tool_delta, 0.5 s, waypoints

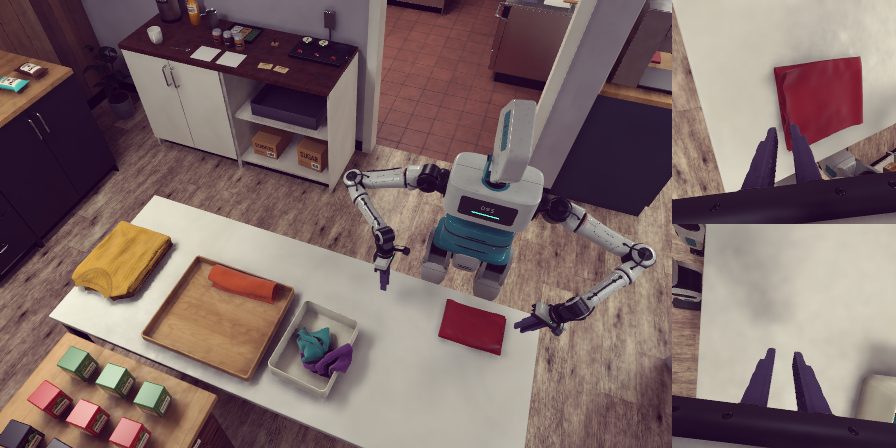R 194 1650 1040, 5 97 -24, -39 -20 -90, 26. L 701 1636 836, -44 88 17, -82 -47 32, 19. Base. Camera 1721, 0 77 64, 100 1 0

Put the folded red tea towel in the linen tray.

R569490504503498499506 L489508508511498539508 B500500500
